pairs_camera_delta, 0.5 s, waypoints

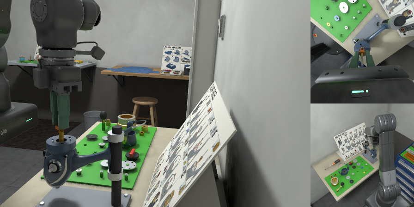R -202 38 557, -5 97 25, 67 21 -71, 21. Base. Camera 373, 5 -97 -25

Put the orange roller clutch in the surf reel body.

position x=-1 y=+12 z=+3 rotation rx=+0.3 ry=+0.3 rz=+0.1 grip=-5 | base forward=+0 left=+0 turn_left=+0.0
